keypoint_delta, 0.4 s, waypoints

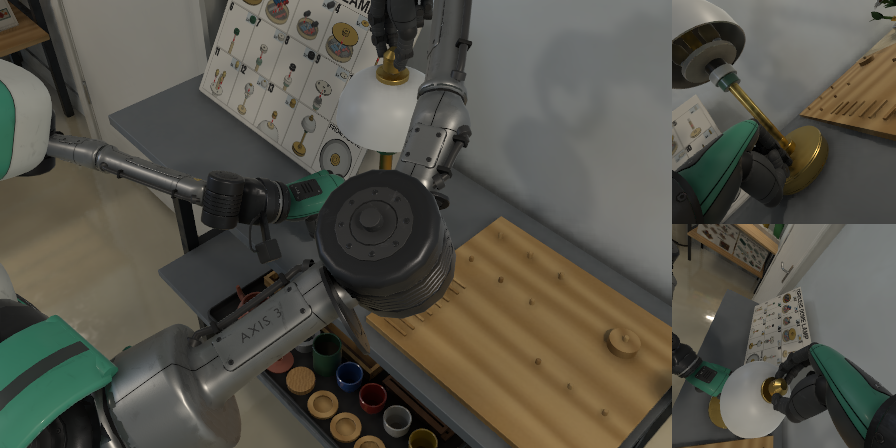R 75 452 751, 2 100 -1, -33 2 95, 19, tips 15 29 124, 24 63 125, 6 64 125, -10 40 65, -21 39 59. L 36 746 737, 47 86 19, -79 51 -33, 0, tips 21 -44 80, 17 -48 125, 6 -44 75, -10 -40 66, -23 -39 60. Base. Camera 770, 1 71 71, 100 -1 0

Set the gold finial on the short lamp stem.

R501502499471502517523500484t501514497i498491497m500491497r500500496l501500496 L502517502494504500495505500t501500500i501506497m500500499r500500501l500500500 B500500500
